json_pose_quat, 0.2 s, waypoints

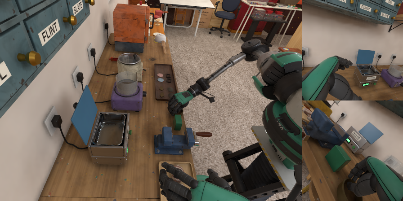R 399 -286 20, 41 17 -90, 74 52 43, 7, tips 15 36 124, 21 59 125, 4 57 126, -12 57 122, -28 57 110. L 466 187 309, 17 -79 -59, -98 -5 -21, 96, tips 15 12 123, 21 -106 124, 4 -106 125, -13 -107 122, -28 -104 102. Camera 588 376 686, -7 -75 -66, -100 1 8
{"right": {"position": [0.399, -0.286, 0.020], "rotation": [0.144, 0.457, 0.860, 0.173], "gripper": 0.007, "thumb": [0.015, 0.036, 0.124], "index": [0.021, 0.059, 0.125], "middle": [0.004, 0.057, 0.126], "ring": [-0.012, 0.057, 0.122], "little": [-0.028, 0.057, 0.110]}, "left": {"position": [0.466, 0.187, 0.309], "rotation": [0.236, 0.613, -0.648, 0.386], "gripper": 0.096, "thumb": [0.015, 0.012, 0.123], "index": [0.021, -0.106, 0.124], "middle": [0.004, -0.106, 0.125], "ring": [-0.013, -0.107, 0.122], "little": [-0.028, -0.104, 0.102]}}

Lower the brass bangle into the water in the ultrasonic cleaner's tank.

{"right": {"position": [0.399, -0.287, 0.042], "rotation": [0.144, 0.457, 0.860, 0.174], "gripper": 0.001, "thumb": [0.015, 0.038, 0.124], "index": [0.021, 0.055, 0.125], "middle": [0.004, 0.055, 0.125], "ring": [-0.012, 0.052, 0.122], "little": [-0.028, 0.054, 0.110]}, "left": {"position": [0.467, 0.187, 0.309]}}
